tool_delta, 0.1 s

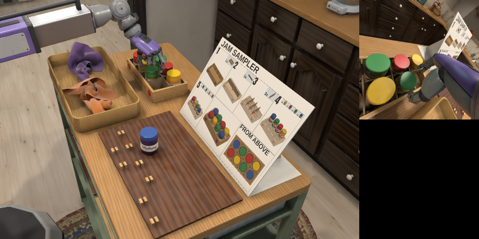R -88 665 1133, 0 100 0, 93 0 -37, 66, tips 15 7 122, 23 89 123, 6 88 123, -8 29 72, -17 31 64. Base. Camera 769, 1 63 78, 100 -2 0

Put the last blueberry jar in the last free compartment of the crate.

R456518491500500500501t500500500i500501500m500500500r500501502l500502506 B500500500
